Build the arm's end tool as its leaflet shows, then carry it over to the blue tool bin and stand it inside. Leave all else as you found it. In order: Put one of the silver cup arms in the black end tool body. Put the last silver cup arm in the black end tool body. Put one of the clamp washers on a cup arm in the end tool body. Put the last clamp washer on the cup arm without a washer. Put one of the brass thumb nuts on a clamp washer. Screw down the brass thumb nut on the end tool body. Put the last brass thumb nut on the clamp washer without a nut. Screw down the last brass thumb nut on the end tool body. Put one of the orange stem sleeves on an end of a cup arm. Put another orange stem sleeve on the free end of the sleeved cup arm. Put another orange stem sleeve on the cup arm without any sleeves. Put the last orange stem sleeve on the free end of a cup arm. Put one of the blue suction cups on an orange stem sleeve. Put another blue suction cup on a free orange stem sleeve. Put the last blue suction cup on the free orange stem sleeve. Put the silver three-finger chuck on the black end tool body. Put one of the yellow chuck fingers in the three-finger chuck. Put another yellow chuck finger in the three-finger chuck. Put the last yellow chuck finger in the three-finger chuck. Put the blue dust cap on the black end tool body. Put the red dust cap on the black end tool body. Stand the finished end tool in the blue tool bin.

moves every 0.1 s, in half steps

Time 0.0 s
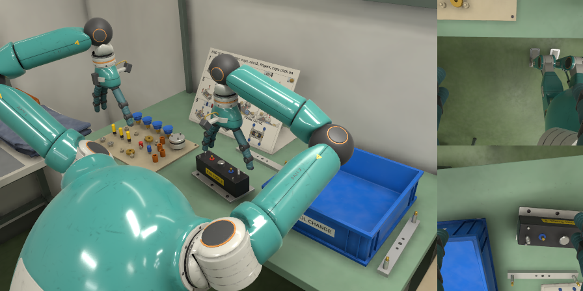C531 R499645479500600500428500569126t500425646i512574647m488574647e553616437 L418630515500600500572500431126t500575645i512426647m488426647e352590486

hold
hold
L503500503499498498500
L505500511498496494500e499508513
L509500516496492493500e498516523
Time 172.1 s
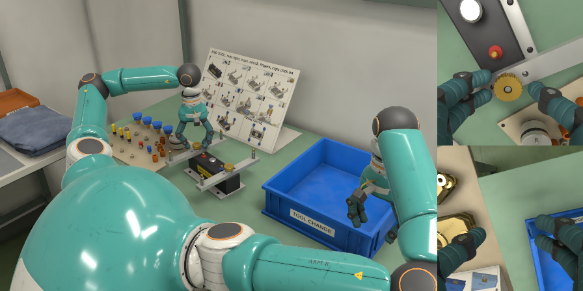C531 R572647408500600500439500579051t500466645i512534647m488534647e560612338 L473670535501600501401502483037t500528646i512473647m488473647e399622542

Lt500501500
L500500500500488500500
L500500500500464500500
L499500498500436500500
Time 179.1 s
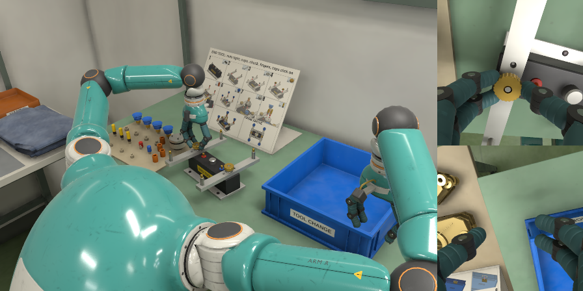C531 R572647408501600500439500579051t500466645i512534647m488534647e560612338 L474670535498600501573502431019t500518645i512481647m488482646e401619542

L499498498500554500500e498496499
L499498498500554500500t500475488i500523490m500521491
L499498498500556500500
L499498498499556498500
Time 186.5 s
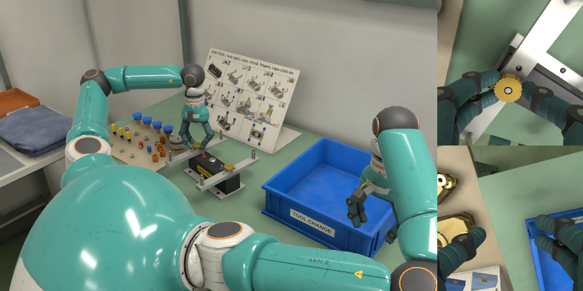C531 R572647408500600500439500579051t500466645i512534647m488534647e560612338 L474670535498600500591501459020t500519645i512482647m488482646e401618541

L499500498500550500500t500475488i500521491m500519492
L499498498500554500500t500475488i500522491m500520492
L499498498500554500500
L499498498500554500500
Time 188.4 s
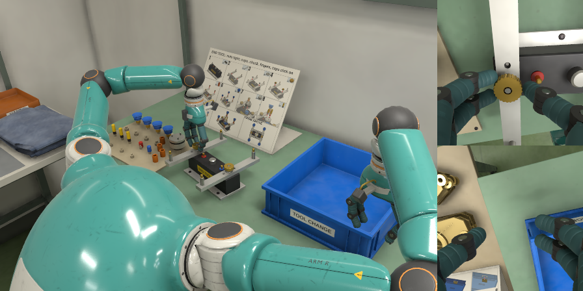C531 R572647408500600500439500579051t500466645i512534647m488534647e560612338 L474670535499600501552502415026t500522645i512479647m488478647e401619542

Lt500506500i500494500m500494500
Lt500504500m500496500
Lt500503500i500497500
hold
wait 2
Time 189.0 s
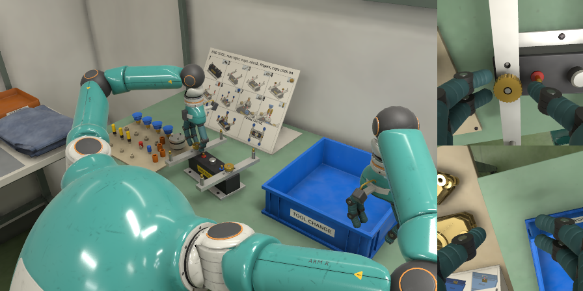C531 R572647408500600500439500579051t500466645i512534647m488534647e560612338 L474670535499600501552502415036t500527645i512474647m488474647e401619542

L500496500
L498482501
L497464503
L486452508500496500500
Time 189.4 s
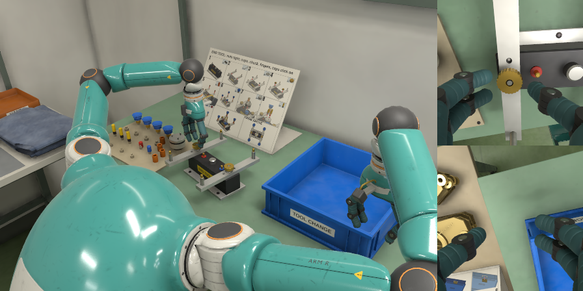C531 R572647408500600500439500579051t500466645i512534647m488534647e560612338 L474665535499600501553502415036t500527645i512474647m488474647e401618541

L470454512500490500500
L446490516500482500500
L427534522500478500500
L416556525498476499500
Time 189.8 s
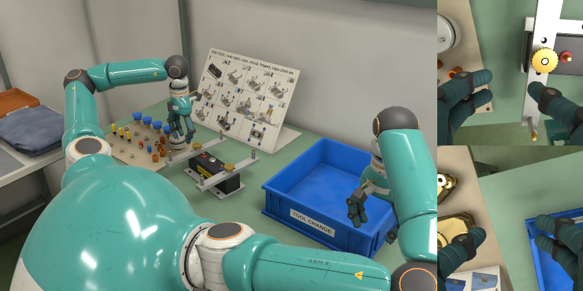C531 R572647408500600500439500579051t500466645i512534647m488534647e560612338 L461666539499600501564501423036t500527645i512474647m488474647e390617538

L414558525498474499500
L416554525500476500500
L419550522500478500500
L432542518499482498500
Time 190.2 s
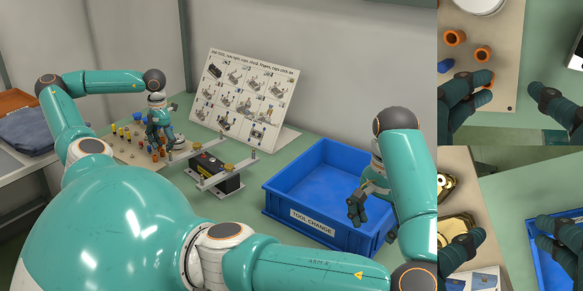C531 R572647408500600500439500579051t500466645i512534647m488534647e560612338 L443678544500600500577500436036t500527645i512474647m488474647e371616530

L450532513500486500500
L471520508500490500500
L486512504
L494504502
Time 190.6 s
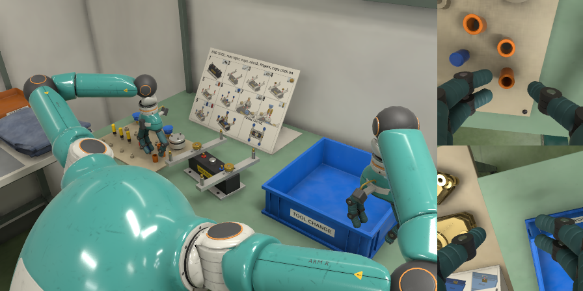C531 R572647408500600500439500579051t500466645i512534647m488534647e560612338 L437681546500600500580500440036t500527645i512474647m488474647e365615525

hold
hold
hold
L500514500500498500500t500496500i500506500m500505500
L498528501
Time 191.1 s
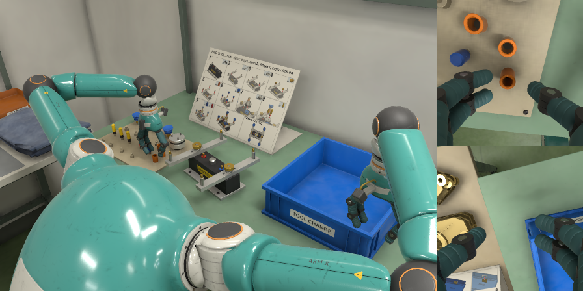C531 R572647408500600500439500579051t500466645i512534647m488534647e560612338 L437683546500600500580500441034t500526645i512475647m488475647e365615525

L498528501500498500500t500496500m500505500
L500518500t500497499i500503499m500503499
L500508500t500490497i500509497m500508498
L500502500t500498499i500503499m500502499
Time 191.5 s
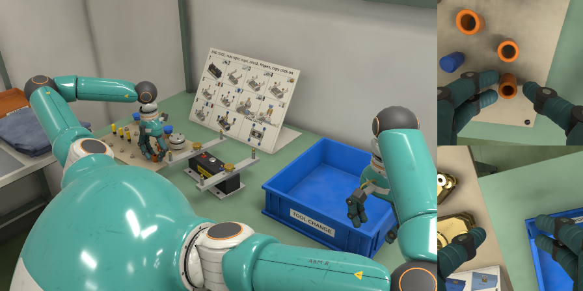C531 R572647408500600500439500579051t500466645i512534647m488534647e560612338 L437687546500600500581500441021t500520644i512482646m488481646e366616526

Lt500493498i500506498m500506498
Lt500504502i500496501m500497501
Lt500501502i500501501m500501501
Lt500499502i500501502m500501502
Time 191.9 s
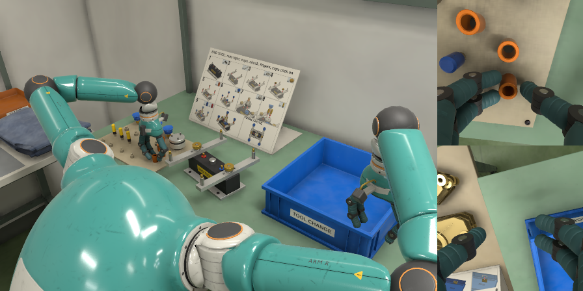C531 R572647408500600500439500579051t500466645i512534647m488534647e560612338 L437687546500600500581500441019t500519645i512484646m488483646e366616526

Li500503501m500503501
Lt500496500i500504500m500504500
Lt500495500i500505500m500505500
Lt500495500i500505500m500505500
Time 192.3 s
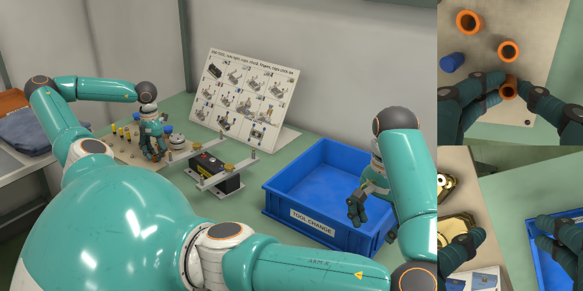C531 R572647408500600500439500579051t500466645i512534647m488534647e560612338 L437687546500600500581500441011t500515646i512487647m488486647e366616526

Lt500499499i500501499m500501499
Lt500495497i500504498m500504498
Lt500491496i500507497m500507497
Lt500489496i500507497m500508497
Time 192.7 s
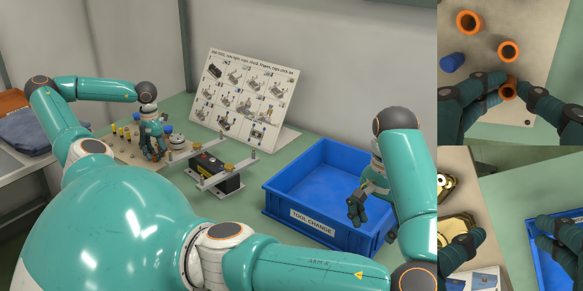C531 R572647408500600500439500579051t500466645i512534647m488534647e560612338 L437687546500600500581500441009t500514645i512488646m488487647e366616526

Li500507497m500509497
Li500507497
hold
L500496500
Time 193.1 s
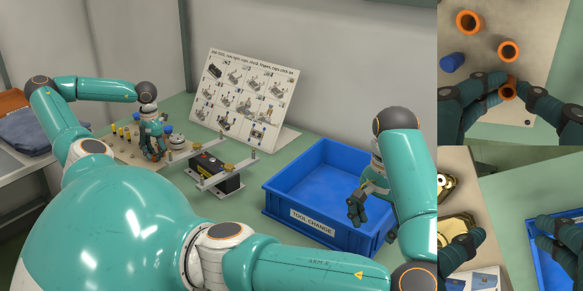C531 R572647408500600500439500579051t500466645i512534647m488534647e560612338 L437687546500600500581500441008t500513645i512489646m488487647e366616526

L500490500
L498476501
L500460500
L502430499
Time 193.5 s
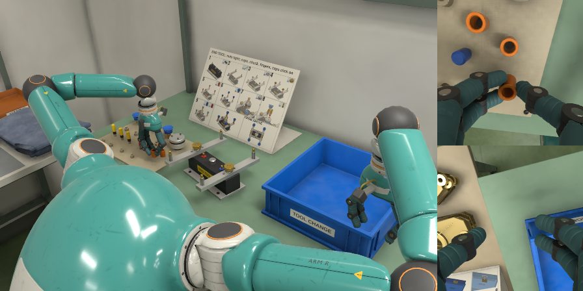C531 R572647408500600500439500579051t500466645i512534647m488534647e560612338 L437680546500600500581500441008t500513645i512489646m488487647e365615525

L511408495500502500500
L543412482501508502500
L579430469501514502500e571506549
L604458464501516502500e600504558
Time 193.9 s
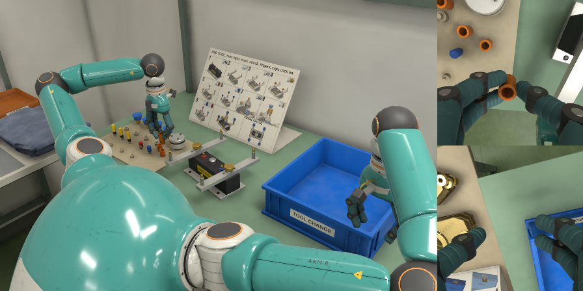C531 R572647408501600500439501579051t500466645i512534647m488534647e560612338 L448662541500600501576501436008t500513645i512489646m488487647e372615530

L617478465501516502500e616504556
L622488461501516502500e631506548
L625488458501516502500e634502535
L623486459502516499500
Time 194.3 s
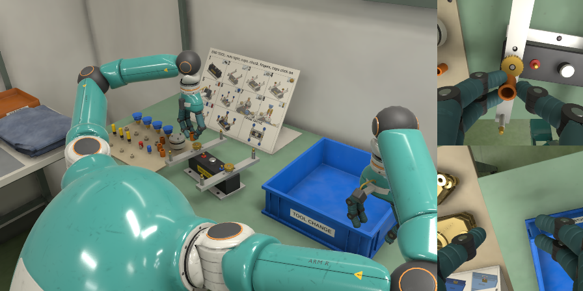C531 R572647408501600500439501579051t500466645i512534647m488534647e560612338 L475659533498600501568502427008t500513645i512489646m488487647e400616541

L620484462502516499500
L618486462502516499500
L619488464502516499500
L614488463502516499500
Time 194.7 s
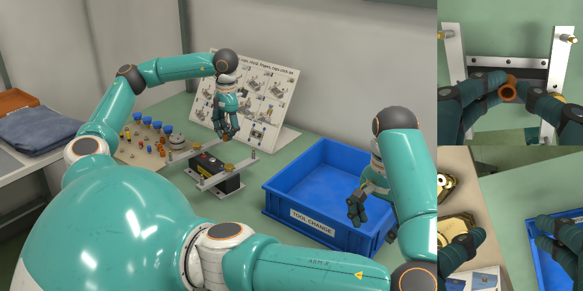C531 R572647408501600500439501579051t500466645i512534647m488534647e560612338 L498657526498600502560503420008t500513645i512489646m488487647e428615540

L607488465502514499500e601470460
L585494471500512500500e579472462
L561500480501508498500e553490473
L532512489501504498500
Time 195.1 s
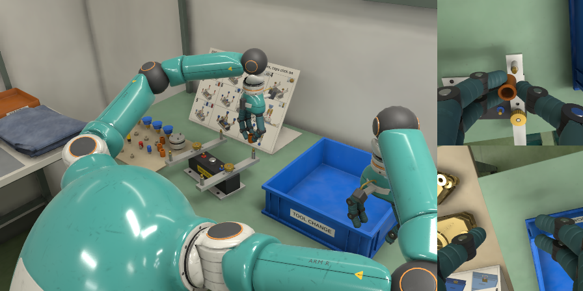C531 R572647408500600500439501579051t500466645i512534647m488534647e560612338 L518656519498600504552504415008t500513645i512489646m488487647e447611532

L512516497
L502506499
hold
hold
hold
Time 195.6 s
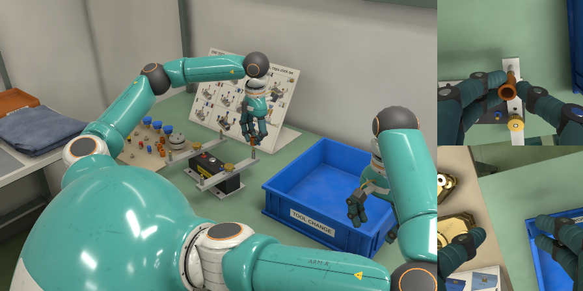C531 R572647408501600500439500579051t500466645i512534647m488534647e560612338 L519657519498600504552504415008t500513645i512489646m488487647e448612532

L500508500498500501500
L499516498
L499518498499500502500
L502518499
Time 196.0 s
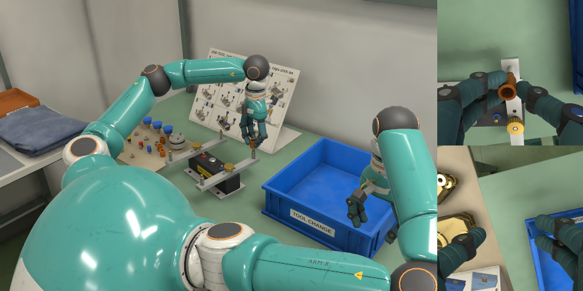C531 R572647408500600500439500579051t500466645i512534647m488534647e560612338 L519660518497600503552504415008t500513645i512489646m488487647e448614533

L502524499
L500532500
L500534500
L500530500
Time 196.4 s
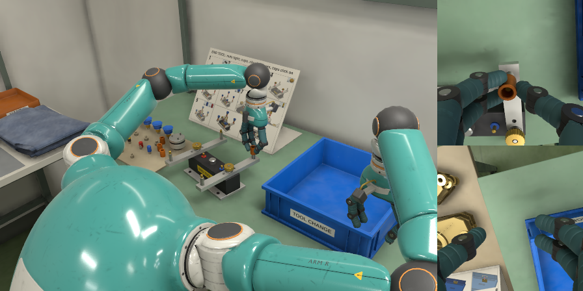C531 R572647408500600500439500579051t500466645i512534647m488534647e560612338 L519666518497600503552504415008t500513645i512489646m488487647e448617533

L500522500i500506498m500509496
L500512500
L500506500
hold
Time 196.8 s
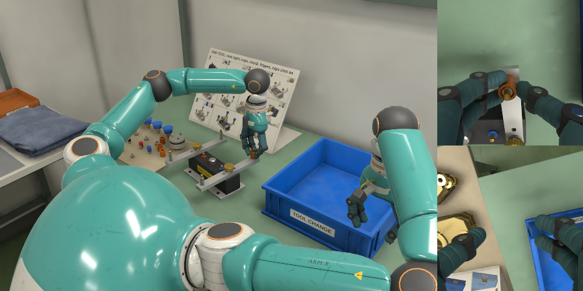C531 R572647408500600500439500579051t500466645i512534647m488534647e560612338 L519669518497600503552504415008t500513645i512489646m488487646e448618534

hold
hold
Lt500495498i500503499m500505498
Lt500501500i500501500m500501500
Lt500502500i500499500m500499500
